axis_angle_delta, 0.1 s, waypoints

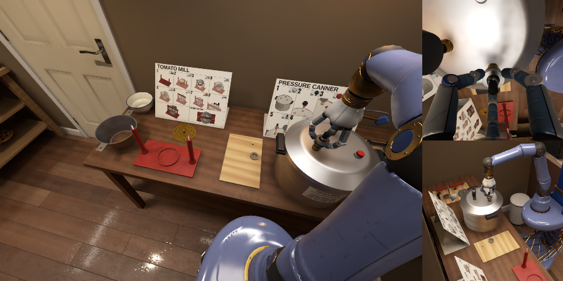R 456 -114 292, 0 1 -100, -77 63 1, 36, tips 0 -25 147, 23 13 147, -24 14 147. Base. Camera 14 168 734, 62 14 -78, 22 -98 0

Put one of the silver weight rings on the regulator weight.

position: 0.0 0.0 -0.5; gripper: 2.2; thumb: 0.0 0.6 -0.2; index: -0.5 -0.3 -0.2; middle: 0.8 -0.6 -0.3
base: 0.0 0.0 0.0
